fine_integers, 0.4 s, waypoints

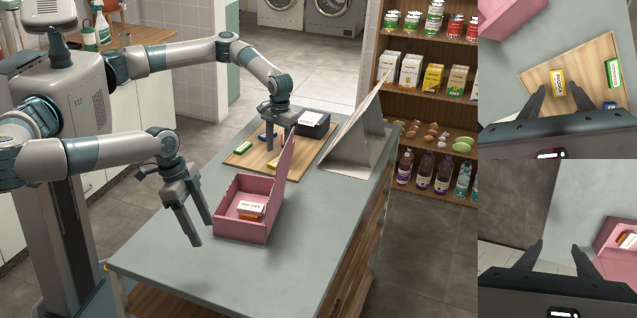R 629 -313 181, 35 0 -94, -2 100 0, 75. L 667 307 68, 0 0 -100, -91 41 0, 64. Base. Camera 1033 -1204 992, -28 81 -52, 95 31 -1
62894,-31310,18086,-335,27857,3,7505,66746,30732,6828,17047,-26369,8,6404,0,0,0

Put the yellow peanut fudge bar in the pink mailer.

62928,-31292,18068,-335,27858,5,7422,66922,30637,2449,17250,-26185,14,6404,-5,-2,1
